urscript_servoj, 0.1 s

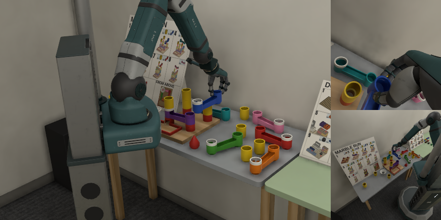R joints -40 27 121 -6 15, 449 359 164, -7 15 -99, 88 47 1, 35, tips 15 22 124, 21 71 125, 4 71 125. Torso joints 605. Base. Camera -5 -1346 855, 12 91 -40, 99 -16 -6
servoj([-0.7021, 0.4673, 2.1153, -0.1121, 0.2625])
rq_move(163)
set_thumb([0.015, 0.022, 0.124])
set_index([0.021, 0.071, 0.125])
set_middle([0.004, 0.071, 0.125])
set_torso([0.605])
set_base([0.000, 0.000, 0.0000])

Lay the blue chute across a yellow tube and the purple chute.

servoj([-0.7603, 0.4220, 2.0941, -0.0299, 0.2651])
rq_move(202)
set_thumb([0.017, 0.038, 0.121])
set_index([0.020, 0.060, 0.123])
set_middle([0.004, 0.066, 0.124])
set_base([0.000, 0.000, 0.0003])
